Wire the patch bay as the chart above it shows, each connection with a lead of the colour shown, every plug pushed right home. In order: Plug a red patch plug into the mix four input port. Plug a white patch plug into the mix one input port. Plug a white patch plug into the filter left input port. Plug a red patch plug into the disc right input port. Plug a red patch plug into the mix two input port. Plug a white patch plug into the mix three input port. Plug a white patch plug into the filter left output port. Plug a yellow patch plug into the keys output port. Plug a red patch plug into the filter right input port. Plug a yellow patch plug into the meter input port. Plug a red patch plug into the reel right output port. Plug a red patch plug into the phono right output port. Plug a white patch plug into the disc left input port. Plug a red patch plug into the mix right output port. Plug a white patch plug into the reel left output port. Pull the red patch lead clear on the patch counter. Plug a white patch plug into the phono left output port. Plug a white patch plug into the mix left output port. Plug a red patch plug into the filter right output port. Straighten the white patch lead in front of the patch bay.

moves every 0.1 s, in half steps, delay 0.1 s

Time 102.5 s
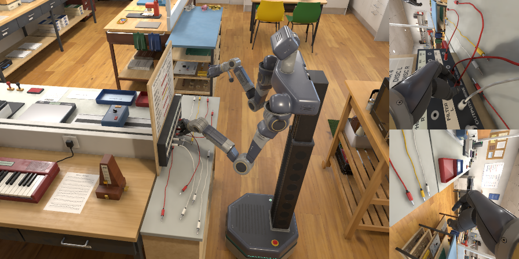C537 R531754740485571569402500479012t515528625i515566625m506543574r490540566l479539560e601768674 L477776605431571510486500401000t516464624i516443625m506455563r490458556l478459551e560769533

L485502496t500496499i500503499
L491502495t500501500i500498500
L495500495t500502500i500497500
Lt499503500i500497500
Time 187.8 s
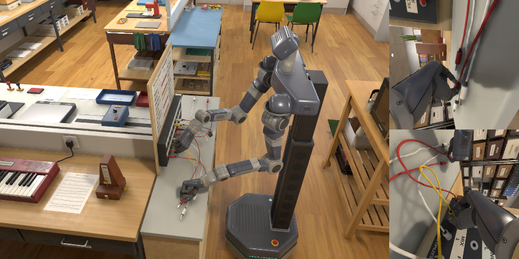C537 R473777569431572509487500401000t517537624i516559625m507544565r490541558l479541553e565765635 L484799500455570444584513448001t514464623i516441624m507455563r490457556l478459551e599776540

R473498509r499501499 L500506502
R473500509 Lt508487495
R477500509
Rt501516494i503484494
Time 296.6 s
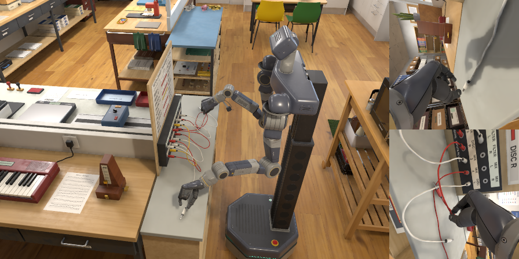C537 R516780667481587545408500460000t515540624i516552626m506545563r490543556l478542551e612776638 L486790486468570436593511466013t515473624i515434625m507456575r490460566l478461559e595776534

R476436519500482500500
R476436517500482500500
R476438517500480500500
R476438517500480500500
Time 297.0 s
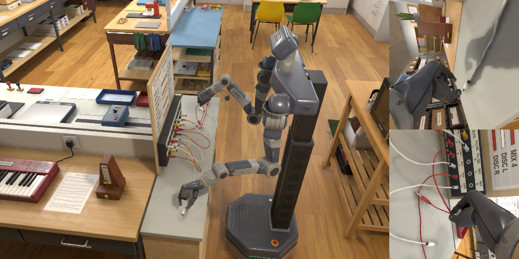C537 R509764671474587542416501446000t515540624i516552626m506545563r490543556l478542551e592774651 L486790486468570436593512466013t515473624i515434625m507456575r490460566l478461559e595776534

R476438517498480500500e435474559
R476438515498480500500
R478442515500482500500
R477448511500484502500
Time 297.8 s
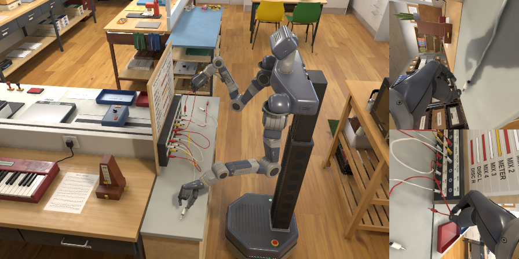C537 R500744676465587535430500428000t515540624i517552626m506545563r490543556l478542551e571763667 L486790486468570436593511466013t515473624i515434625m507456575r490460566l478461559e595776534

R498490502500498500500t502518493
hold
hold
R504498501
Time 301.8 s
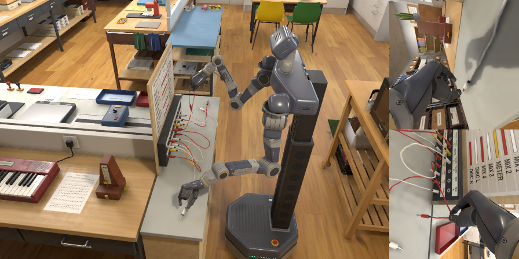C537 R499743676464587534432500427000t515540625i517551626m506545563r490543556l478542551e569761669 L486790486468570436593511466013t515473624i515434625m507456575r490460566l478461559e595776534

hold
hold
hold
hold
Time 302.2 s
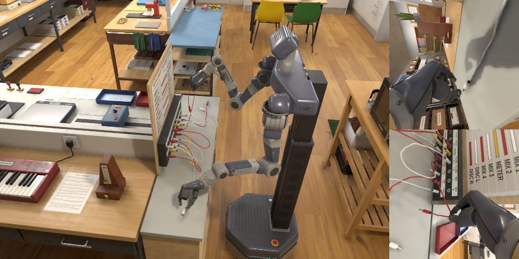C537 R499743676464587534432500427000t515540625i517551626m506545563r490543556l478542551e569761669 L486790486468570436593511466013t515473624i515434625m507456575r490460566l478461559e595776534

hold
hold
hold
hold
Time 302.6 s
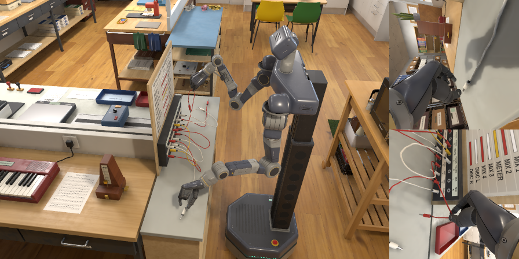C537 R499743676464587534432500427000t515540625i517551626m506545563r490543556l478542551e569761669 L486790486468570436593511466013t515473624i515434625m507456575r490460566l478461559e595776534

hold
hold
hold
hold
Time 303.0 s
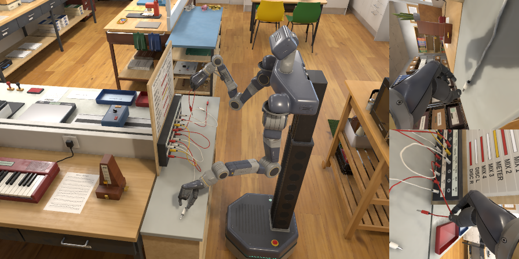C537 R499743676464587534432500427000t515540625i517551626m506545563r490543556l478542551e569761669 L486790486468570436593511466013t515473624i515434625m507456575r490460566l478461559e595776534

hold
hold
hold
hold
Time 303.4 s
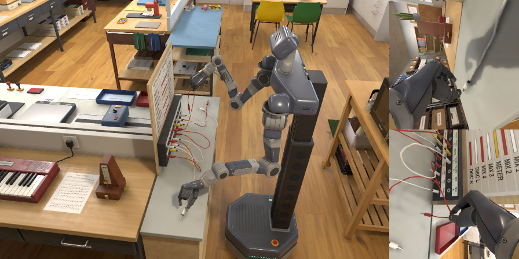C537 R499743676464587534432500427000t515540625i517551626m506545563r490543556l478542551e569761669 L486790486468570436593511466013t515473624i515434625m507456575r490460566l478461559e595776534

hold
hold
hold
hold
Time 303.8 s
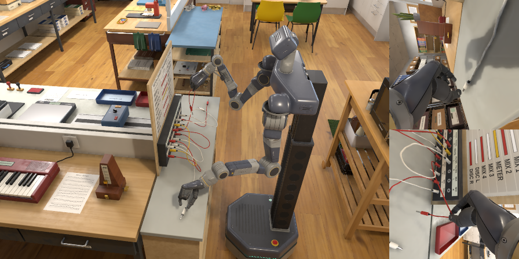C537 R499743676464587534432500427000t515540625i517551626m506545563r490543556l478542551e569761669 L486790486468570436593511466013t515473624i515434625m507456575r490460566l478461559e595776534

hold
hold
hold
hold
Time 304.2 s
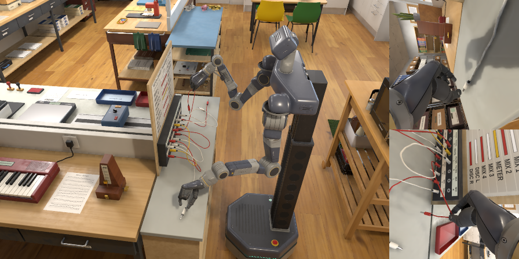C537 R499743676464587534432500427000t515540625i517551626m506545563r490543556l478542551e569761669 L486790486468570436593511466013t515473624i515434625m507456575r490460566l478461559e595776534

hold
hold
hold
hold
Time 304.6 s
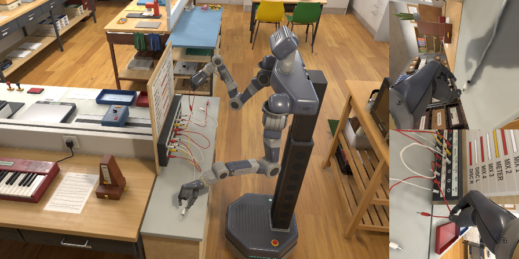C537 R499743676464587534432500427000t515540625i517551626m506545563r490543556l478542551e569761669 L486790486468570436593511466013t515473624i515434625m507456575r490460566l478461559e595776534

hold
hold
hold
hold
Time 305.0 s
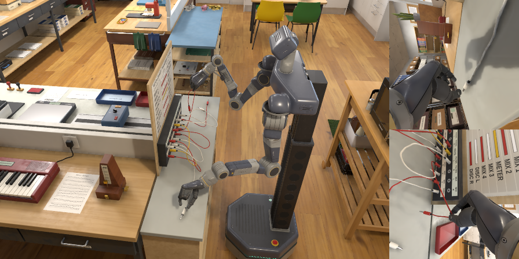C537 R499743676464587534432500427000t515540625i517551626m506545563r490543556l478542551e569761669 L486790486468570436593511466013t515473624i515434625m507456575r490460566l478461559e595776534

hold
hold
hold
hold
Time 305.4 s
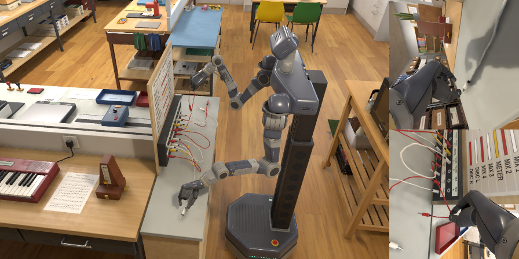C537 R499743676464587534432500427000t515540625i517551626m506545563r490543556l478542551e569761669 L486790486468570436593511466013t515473624i515434625m507456575r490460566l478461559e595776534

hold
hold
hold
hold
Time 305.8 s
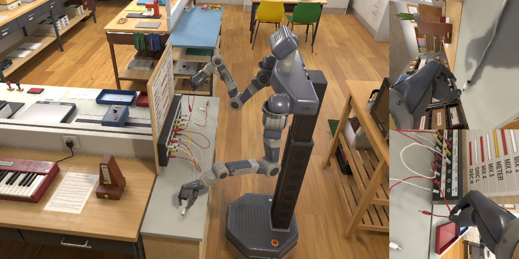C537 R499743676464587534432500427000t515540625i517551626m506545563r490543556l478542551e569761669 L486790486468570436593511466013t515473624i515434625m507456575r490460566l478461559e595776534

hold
hold
hold
hold
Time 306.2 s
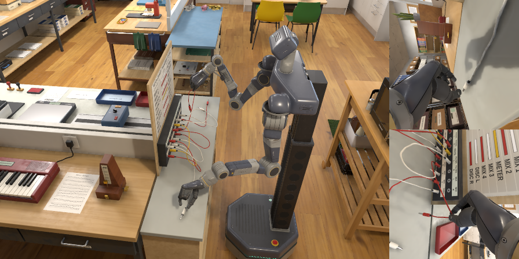C537 R499743676464587534432500427000t515540625i517551626m506545563r490543556l478542551e569761669 L486790486468570436593511466013t515473624i515434625m507456575r490460566l478461559e595776534

hold
hold
hold
hold
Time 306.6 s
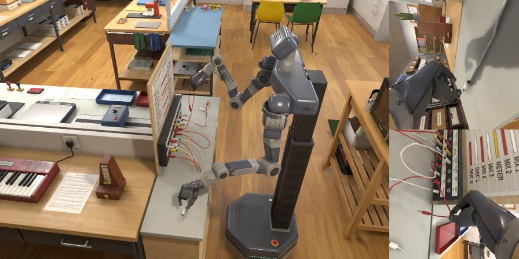C537 R499743676464587534432500427000t515540625i517551626m506545563r490543556l478542551e569761669 L486790486468570436593511466013t515473624i515434625m507456575r490460566l478461559e595776534

hold
hold
hold
hold
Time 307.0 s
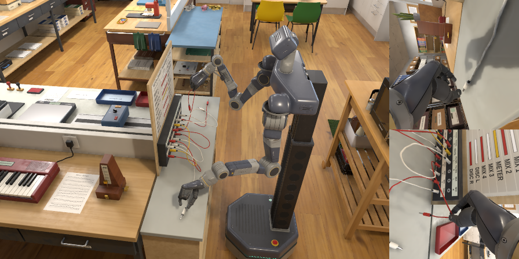C537 R499743676464587534432500427000t515540625i517551626m506545563r490543556l478542551e569761669 L486790486468570436593511466013t515473624i515434625m507456575r490460566l478461559e595776534

R500502502500498500500
R499506504500496500500
R499514506500494502500
R497520506500492502500
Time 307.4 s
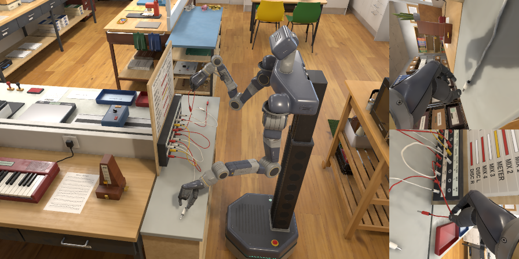C537 R498744677464587533433500426000t515540625i517551626m506545563r490543556l478542551e570761669 L486790486468570436593511466013t515473624i515434625m507456575r490460566l478461559e595776534

R493524509500490500500
R491528509500488500500
R491526511500488500500
R497522508500488500500
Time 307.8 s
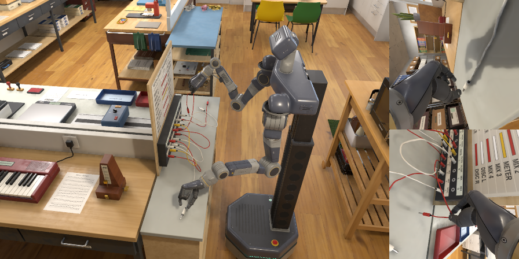C537 R496750678461587530439500421000t515540625i517551626m506545563r490543556l478542551e572763668 L486790486468570436593512466013t515473624i515434625m507456575r490460566l478461559e595776534

R512512497500490500500
R528504484500492500500
R539502475500494502500
R543504472
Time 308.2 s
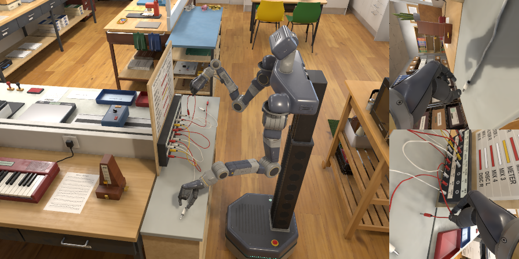C537 R499752677459587527445500416000t515540625i517551626m506545563r490543556l478542551e574764667 L486790486468570436593511466013t515473624i515434625m507456575r490460566l478461559e595776534

R545508470
R549512470
R553516469
R552518467
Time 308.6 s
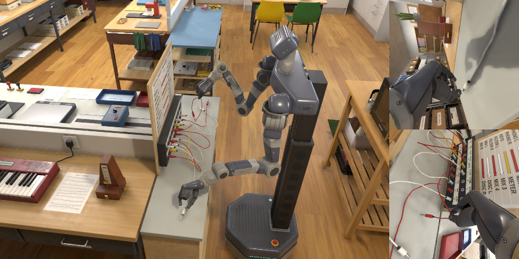C537 R509755670458586527446500416000t515540625i517551626m506545563r490543556l478542551e581769662 L486790486468570436593511466013t515473624i515434625m507456575r490460566l478461559e595776534

R552524465
R554532465
R554540465
R552546465
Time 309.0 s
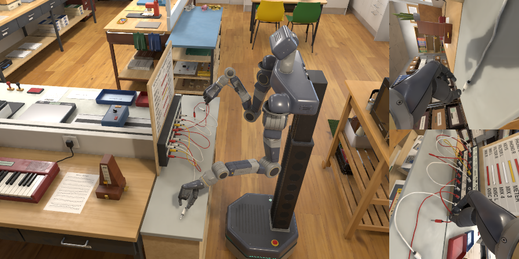C537 R521761663458587527445500416000t515540625i517551626m506545563r490543556l478542551e592774653 L486790486468570436593511466013t515473624i515434625m507456575r490460566l478461559e595776534

R548554468500500498500
R545560472
R541562475
R537562477
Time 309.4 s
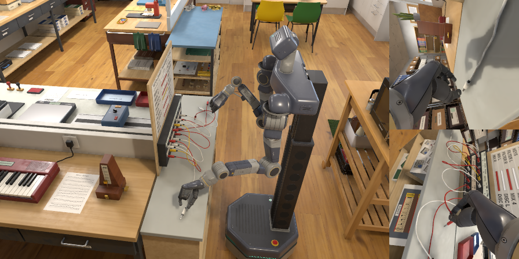C537 R531773656459587527445500416000t515540625i517551626m506545563r490543556l478542551e610776637 L486790486468570436593511466013t515473624i515434625m507456575r490460566l478461559e595776534

R530562482
R523558487
R517548490
R511538493
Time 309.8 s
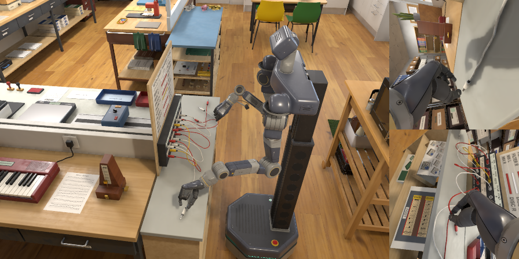C537 R536786652459587527445500416000t515540625i517551626m506545563r490543556l478542551e624771623 L486790486468570436593512466013t515473624i515434625m507456575r490460566l478461559e595776534

R507528495
R506518497
R504508500t501512495i502488495m500500503r500499502l500499501
R504502501t501498499i500503499m500498507r500499504l501498505
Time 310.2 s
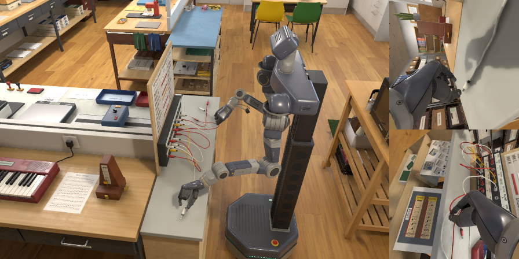C537 R537792651459587527445500416000t515540625i517551626m506545563r490543556l478542551e629769619 L486790486468570436593511466013t515473624i515434625m507456575r490460566l478461559e595776534

Rt500489500i498514500m500500508r500497507l501497506
Rt500487500i498516500m500500506r500498507l501498506
Rm500500502
Rt500496500i500505500m500500502
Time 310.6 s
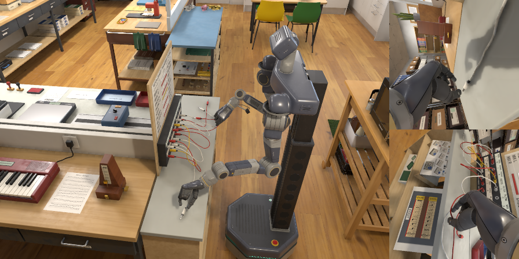C537 R538792651459587527445500416010t515529624i515564625m506544571r490540564l479539558e629769619 L486790486468570436593511466013t515473624i515434625m507456575r490460566l478461559e595776534

Ri500501500m500500502r500500502l500500501
R500498500
R497490504m500500502
R489482511500500502500
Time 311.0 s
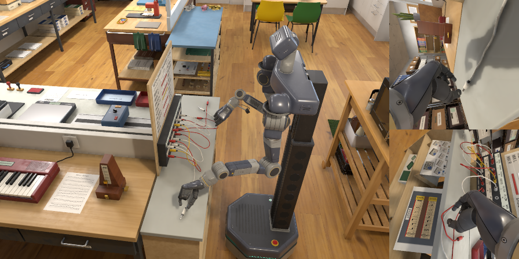C537 R537792651459587527445500416013t515527624i515567625m507544573r490540566l479539559e629769619 L486790486468570436593511466013t515473624i515434625m507456575r490460566l478461559e595776534

R473480524501500508500
R456482534501502512500
R442488539502502516500
R437496542502500520500
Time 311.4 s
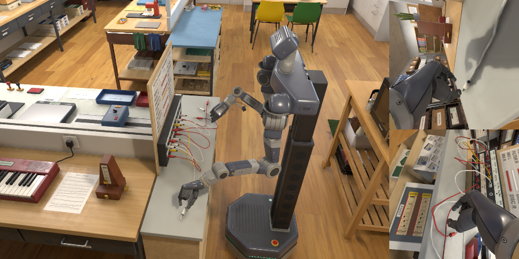C537 R529788657454584528445498417013t515527624i515567625m507544574r490540566l479539559e623772624 L486790486468570436593512466013t515473624i515434625m507456575r490460566l478461559e595776534

R437504546503500522500
R441510546503502522500
R450512536502502520500
R459510529502502516500
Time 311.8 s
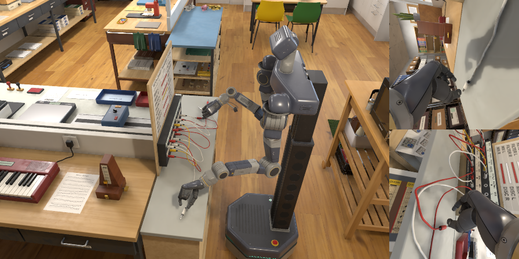C537 R515789667442576530445491417013t515527624i515567625m507544575r490540566l479539559e615775632 L486790486468570436593511466013t515473624i515434625m507456575r490460566l478461559e595776534

R472506520501500512500
R483504510
hold
R500498500500500502500
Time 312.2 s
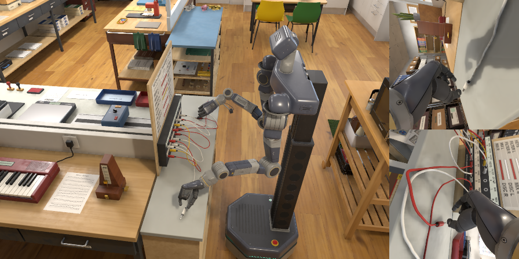C537 R509790671437571531446488417013t515527624i515567625m507544575r490540566l479539559e612775635 L486790486468570436593512466013t515473624i515434625m507456575r490460566l478461559e595776534

hold
hold
R503500508502490500500t500502500i500498500
R504502516502478500500t500505499i500496499m500500499r500500499
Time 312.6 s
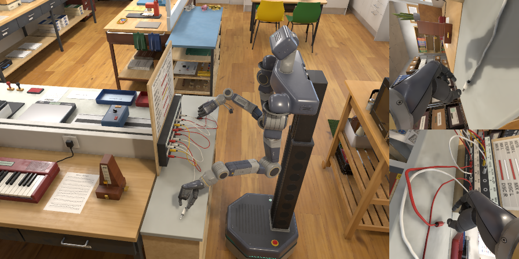C537 R509790670436571530447488416013t515527624i515567625m507544575r490540566l479539559e612775634 L486790486468570436593512466013t515473624i515434625m507456575r490460566l478461559e595776534

R505502522500472500500t500502500i500498500m499500500r500501500
R505502524500468500500t500504499i500496499m500500499r500500499
R505502526500466500500t500499501i500500501m500500501r500500501
R505506524500466500500t500503499i500497499m500500499r500500499
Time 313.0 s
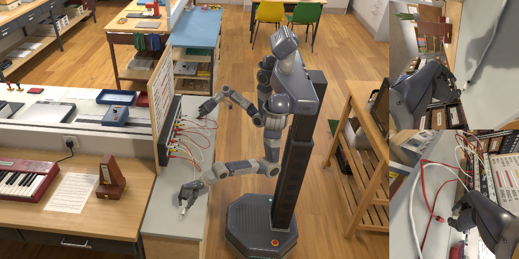C537 R509791675431570516467488406007t515531624i515563625m506544574r490540566l479539559e605776641 L486790486468570436593511466013t515473624i515434625m507456575r490460566l478461559e595776534

R502516520500472500500t500498501i500501501m500500501r500500501
R502528514500482500500t500498500i500501500
R503532506500490500500
R502530502
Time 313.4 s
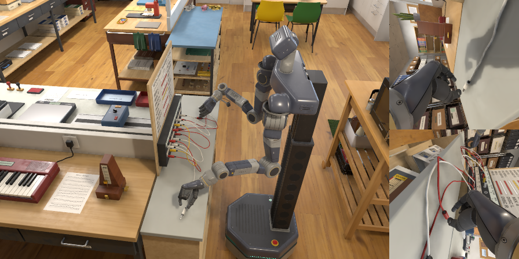C537 R509795678429570503484488402009t515530624i515564625m506544575r490540566l479539559e597775649 L486790486468570436593511466013t515473624i515434625m507456575r490460566l478461559e595776534

R502522500
R504514500
R502508500
hold
